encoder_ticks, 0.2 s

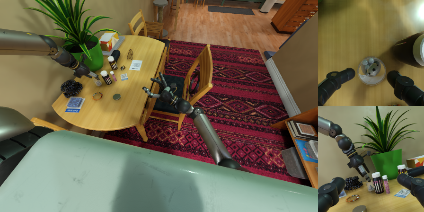R joints 13 10 -33 92 -36 21 117, 511 156 158, 27 91 30, 96 -23 -15, 70, tips 0 -44 145, 23 102 129, 0 43 146, -23 103 129. L joints -43 120 6 86 -29 17 -159, 564 579 72, 34 -3 -94, -8 -100 0, 42, tips 0 31 145, 23 -101 130, 0 -29 147, -23 -98 133. Torso joints 630. Camera 121 17 606, 50 11 -86, 21 -98 0
2200,2161,1674,3100,1644,2285,3383,70,0,-44,145,23,102,129,0,43,146,-23,103,129,1555,3409,2113,3032,1716,2242,237,42,0,31,145,23,-101,130,0,-29,147,-23,-98,133,630

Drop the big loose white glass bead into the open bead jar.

2200,2161,1674,3100,1644,2285,3383,70,0,-45,145,23,102,129,0,43,146,-23,103,129,1615,3399,2084,3062,1692,2238,229,42,0,30,145,23,-101,130,0,-29,147,-23,-101,131,630
